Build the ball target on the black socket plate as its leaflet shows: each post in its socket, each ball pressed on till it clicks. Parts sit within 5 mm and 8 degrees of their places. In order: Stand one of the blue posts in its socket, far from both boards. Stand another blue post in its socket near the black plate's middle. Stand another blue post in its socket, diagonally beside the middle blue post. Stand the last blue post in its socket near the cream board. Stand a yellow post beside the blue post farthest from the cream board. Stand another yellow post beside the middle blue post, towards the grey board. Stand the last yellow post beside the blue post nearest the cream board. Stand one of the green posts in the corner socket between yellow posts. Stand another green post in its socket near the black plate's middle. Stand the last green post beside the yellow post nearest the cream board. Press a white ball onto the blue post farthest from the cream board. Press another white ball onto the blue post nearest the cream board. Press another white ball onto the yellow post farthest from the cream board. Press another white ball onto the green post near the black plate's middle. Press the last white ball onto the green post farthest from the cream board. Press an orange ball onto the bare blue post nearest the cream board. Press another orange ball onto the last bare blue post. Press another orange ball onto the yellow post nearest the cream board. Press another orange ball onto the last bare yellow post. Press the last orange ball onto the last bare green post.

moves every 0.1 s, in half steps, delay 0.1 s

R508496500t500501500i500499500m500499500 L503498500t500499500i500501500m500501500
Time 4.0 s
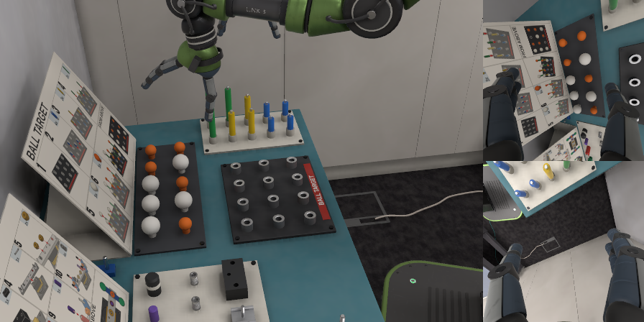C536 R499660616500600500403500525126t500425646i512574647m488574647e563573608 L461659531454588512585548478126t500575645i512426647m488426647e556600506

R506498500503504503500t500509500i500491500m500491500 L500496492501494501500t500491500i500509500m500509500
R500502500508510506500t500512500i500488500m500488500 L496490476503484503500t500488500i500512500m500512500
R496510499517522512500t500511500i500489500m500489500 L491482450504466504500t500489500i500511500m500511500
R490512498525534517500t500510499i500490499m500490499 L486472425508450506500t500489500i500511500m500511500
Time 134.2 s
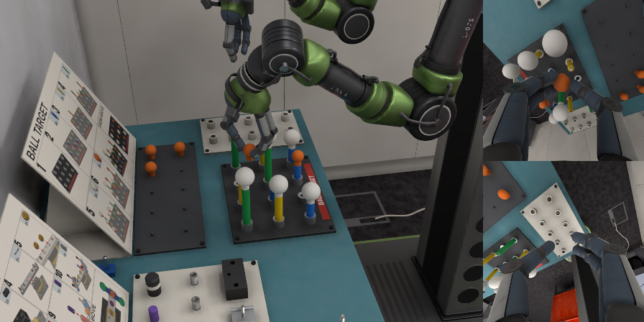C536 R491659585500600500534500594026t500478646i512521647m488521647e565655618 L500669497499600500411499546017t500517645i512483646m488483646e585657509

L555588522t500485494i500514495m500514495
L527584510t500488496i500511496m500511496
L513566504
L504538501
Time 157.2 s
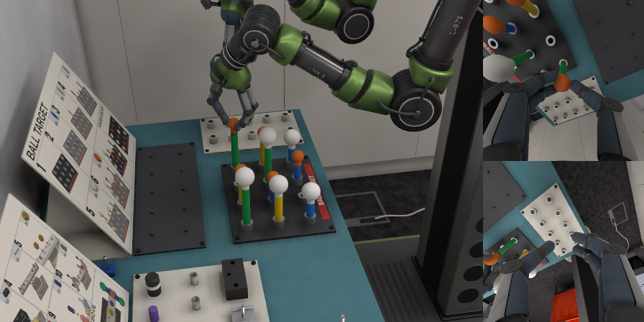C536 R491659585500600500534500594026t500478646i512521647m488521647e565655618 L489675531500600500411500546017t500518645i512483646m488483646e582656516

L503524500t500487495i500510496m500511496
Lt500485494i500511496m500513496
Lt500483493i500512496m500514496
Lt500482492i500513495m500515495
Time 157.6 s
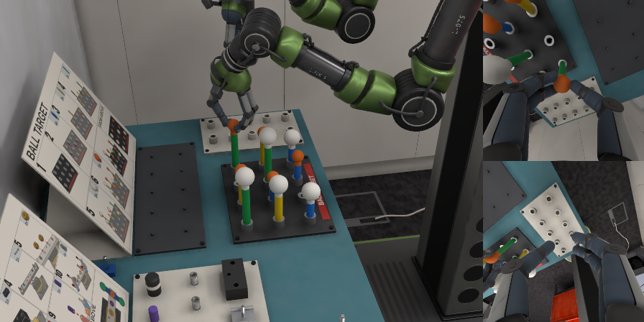C536 R492659585500600500534500594026t500478646i512521647m488521647e565655618 L489676532499600500411499546017t500517644i512483645m488483645e583656516

Li500513496
Lt500487495i500510497m500511497
L504512499t500496499i500504499m500504499
L504506499t500501500i500499500m500499500
L504500499t500502500i500498500m500498500
L504494499t500503500i500497500m500497500
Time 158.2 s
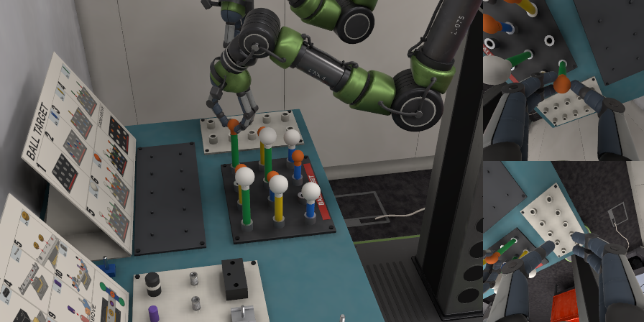C536 R491659585500600500534500594026t500478646i512521647m488521647e565655618 L489677531500600500411500546020t500519644i512482645m488481646e583657516

L504488501t500504500i500496500m500496500
L504484501t500514501i500487501m500487500
L504472501t500514501i500487501m500487500
L501456499t500511501i500489501
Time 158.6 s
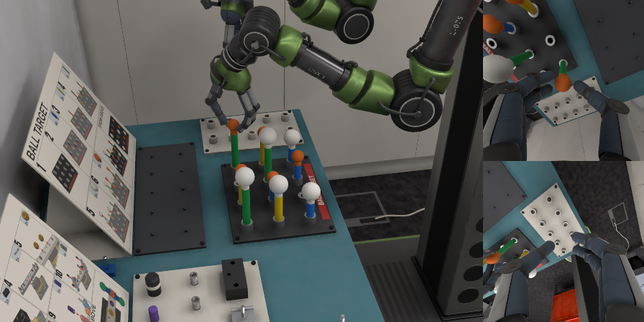C536 R491659585500600500534500594026t500478646i512521647m488521647e565655617 L489675531500600500411500546037t500527645i512474646m488473646e583657516

L500434489
L501420475
L501432441
L500454408
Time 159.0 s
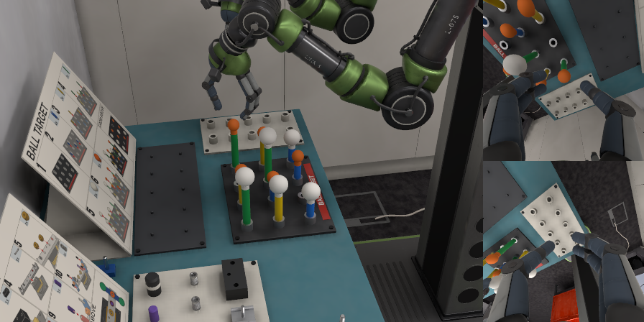C536 R491659585500600500534500594026t500478646i512521647m488521647e565655617 L489664529500600500411500546051t500535645i512466647m488466646e578655516

L501476385
L500484378m500499501
L498488377
L498488377500500500500t500501500
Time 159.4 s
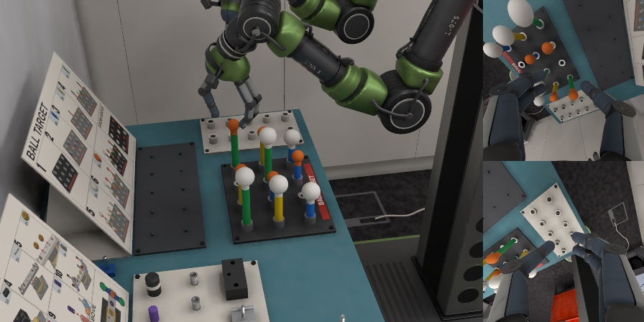C536 R491659585500600500534500594026t500478646i512521647m488521647e565655618 L489659509500600500411500546052t500535645i512466647m488466646e574654511

L498486377
L501488377
L500486378
L500488378
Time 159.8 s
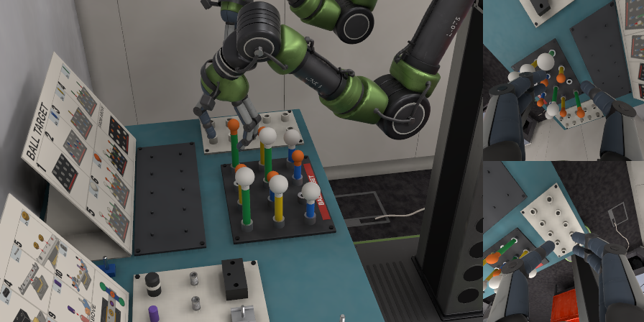C536 R491659585500600500534500594026t500478646i512521647m488521647e565655618 L488657487500600500411500546053t500536645i512466647m488465647e570652503

L499486384
L501488394
L500490419
L501492443
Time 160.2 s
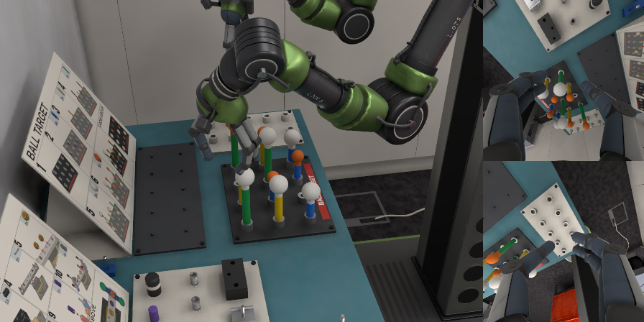C536 R491659585500600500534500594026t500478646i512521647m488521647e565655618 L487655466500600501411500546053t500536645i512466647m488465647e566648493

L502494470
hold
hold
L501498501
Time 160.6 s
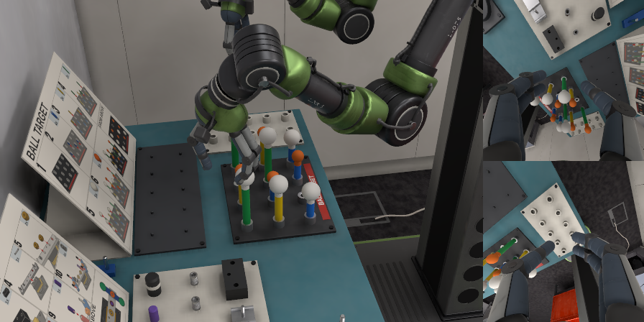C536 R491659585500600500534500594026t500478646i512521647m488521647e565655618 L488654460500600500411500546053t500536645i512466647m488465647e565647490

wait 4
L501498504
hold
hold
hold
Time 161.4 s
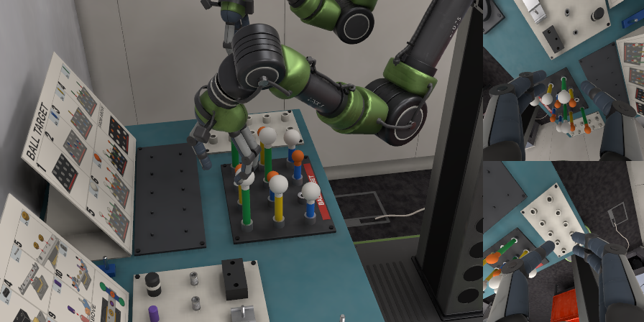C536 R491659585500600500534500594026t500478646i512521647m488521647e565655617 L487654461500600500411500546053t500536645i512466647m488465647e565647490

hold
hold
hold
hold
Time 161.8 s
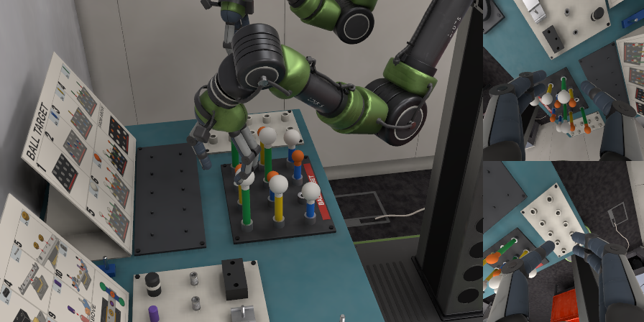C536 R491659585500600500534500594026t500478646i512521647m488521647e565655618 L487654461500600500411500546053t500536645i512466647m488465647e565647490

hold
hold
hold
hold
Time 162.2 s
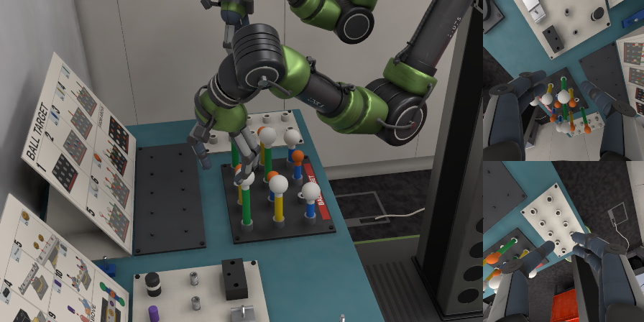C536 R491659585500600500534500594026t500478646i512521647m488521647e565655618 L487654461500600500411500546053t500536645i512466647m488465647e565647490

done
